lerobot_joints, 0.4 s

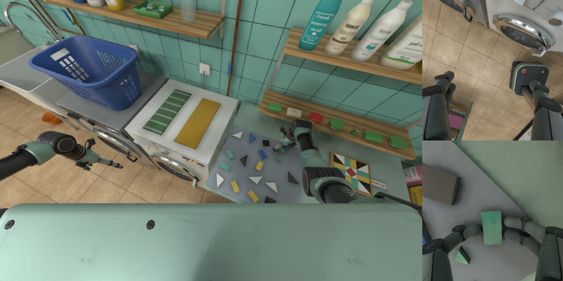R joints 25 21 48 19 -76 54, 516 -433 9, 0 0 -100, 37 -93 0, 36, tips 0 -27 130, 12 26 131, -12 26 131. L joints -30 80 103 73 -63 104, 346 512 157, 0 0 -100, 0 -100 0, 126, tips 0 75 145, 12 -74 147, -12 -74 147. Torso joints 856. Base. Camera 120 1 801, 50 0 -87, 0 -100 0
{"right_j1.pos": 25.5, "right_j2.pos": 20.7, "right_j3.pos": 48.3, "right_j4.pos": 19.1, "right_j5.pos": -76.1, "right_j6.pos": 54.4, "right_grip.pos": 29, "right_thumb_x.pos": 0.0, "right_thumb_y.pos": -27.5, "right_thumb_z.pos": 129.7, "right_index_x.pos": 11.5, "right_index_y.pos": 25.8, "right_index_z.pos": 130.8, "right_middle_x.pos": -11.5, "right_middle_y.pos": 26.1, "right_middle_z.pos": 131.0, "left_j1.pos": -29.7, "left_j2.pos": 79.8, "left_j3.pos": 103.1, "left_j4.pos": 73.0, "left_j5.pos": -63.4, "left_j6.pos": 104.4, "left_grip.pos": 100, "left_thumb_x.pos": 0.0, "left_thumb_y.pos": 75.1, "left_thumb_z.pos": 145.4, "left_index_x.pos": 11.5, "left_index_y.pos": -74.1, "left_index_z.pos": 146.5, "left_middle_x.pos": -11.5, "left_middle_y.pos": -74.1, "left_middle_z.pos": 146.5, "t1.pos": 856.0, "forward.pos": 0.0, "left.pos": 0.0, "turn_left.pos": 0.0}

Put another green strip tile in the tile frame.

{"right_j1.pos": 25.5, "right_j2.pos": 20.8, "right_j3.pos": 47.8, "right_j4.pos": 19.2, "right_j5.pos": -75.6, "right_j6.pos": 54.1, "right_grip.pos": 28, "right_thumb_x.pos": 0.0, "right_thumb_y.pos": -25.0, "right_thumb_z.pos": 129.6, "right_index_x.pos": 11.5, "right_index_y.pos": 23.3, "right_index_z.pos": 130.8, "right_middle_x.pos": -11.5, "right_middle_y.pos": 23.4, "right_middle_z.pos": 130.9, "left_j1.pos": -29.7, "left_j2.pos": 79.7, "left_j3.pos": 103.1, "left_j4.pos": 73.0, "left_j5.pos": -63.4, "left_j6.pos": 104.4, "left_grip.pos": 100, "left_thumb_x.pos": 0.0, "left_thumb_y.pos": 75.2, "left_thumb_z.pos": 145.4, "left_index_x.pos": 11.5, "left_index_y.pos": -74.1, "left_index_z.pos": 146.5, "left_middle_x.pos": -11.5, "left_middle_y.pos": -74.1, "left_middle_z.pos": 146.5, "t1.pos": 856.0, "forward.pos": -0.1, "left.pos": 0.0, "turn_left.pos": 0.0}
